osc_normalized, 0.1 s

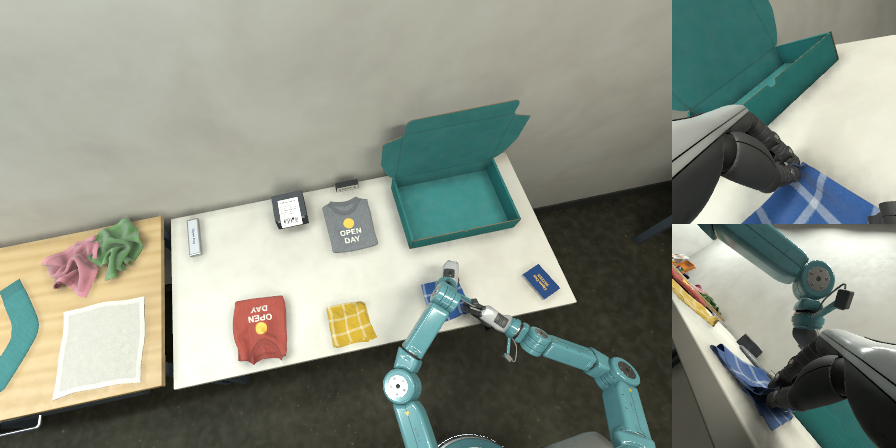R 653 -7 32, 58 49 -65, 43 50 75, 0, tips 15 38 126, 22 50 126, 5 49 127. L 762 5 34, 3 -24 -97, -95 30 -10, 0, tips 15 -38 125, 22 -51 126, 4 -50 124. Base. Camera 430 408 1344, 43 -3 -90, -18 -98 -5

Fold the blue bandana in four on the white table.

[0.003, -0.003, -0.006, 0.000, 0.000, 0.000, 1.00, 0.000, 0.000, 0.000, 0.000, 0.000, 0.000, 0.000, 0.000, 0.000, 0.004, -0.003, -0.012, 0.000, 0.000, 0.000, 1.00, 0.000, 0.000, 0.000, 0.000, 0.000, 0.000, 0.000, 0.000, 0.000, 0.000, 0.000, 0.000]
